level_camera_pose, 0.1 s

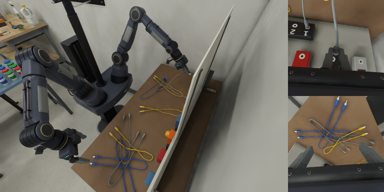R -311 593 207, 27 96 12, -40 0 92, 110. L 288 640 766, 57 77 -30, 47 0 88, 13. Base. Camera 1652, -5 76 65, 100 6 0
R422648302527596512460500592110 L572660442557577470547500588013 B500500500

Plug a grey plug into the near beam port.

L578660438555577467551500586000
